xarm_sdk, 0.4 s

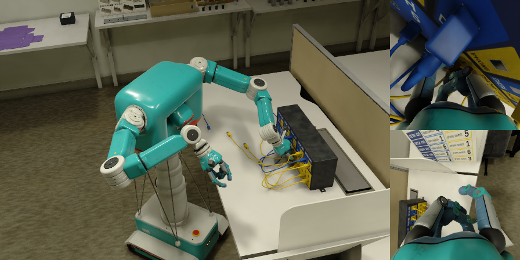R 532 -336 1023, 64 0 -77, -77 0 -64, 0, tips 0 18 96, 19 0 123, 0 -16 68, -18 0 123. L 591 217 757, 41 41 -81, 61 54 58, 0, tips 0 -18 96, 13 0 121, 0 16 67, -11 0 121. Base. Camera 1042 -1275 2014, -45 68 -58, 85 52 -7
right.set_servo_cartesian([531.5, -335.9, 1023.2, -140.0, -0.2, -90.1])
right.set_gripper_position(0)
right.move_thumb(0.0, 17.9, 95.8)
right.move_index(18.5, 0.0, 123.3)
right.move_middle(0.0, -15.9, 67.8)
right.move_ring(-18.2, 0.0, 123.4)
left.set_servo_cartesian([591.3, 217.1, 756.6, 144.6, -1.4, 132.8])
left.set_gripper_position(0)
left.move_thumb(0.0, -17.9, 95.7)
left.move_index(12.6, 0.0, 121.4)
left.move_middle(0.0, 16.3, 67.0)
left.move_ring(-10.8, 0.0, 120.6)
base.move(0.0, 0.0, 0.0)

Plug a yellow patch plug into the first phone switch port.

right.set_servo_cartesian([531.6, -335.9, 1023.2, -140.0, -0.2, -90.1])
right.move_thumb(0.0, 23.8, 85.5)
right.move_index(18.3, 0.0, 123.3)
right.move_middle(0.0, -16.0, 75.6)
right.move_ring(-18.1, 0.0, 123.5)
left.set_servo_cartesian([590.5, 216.6, 755.6, 144.7, -1.5, 132.7])
left.move_thumb(0.0, -23.3, 85.1)
left.move_index(21.6, 0.0, 120.3)
left.move_middle(0.0, 16.2, 75.3)
left.move_ring(-20.1, 0.0, 117.5)
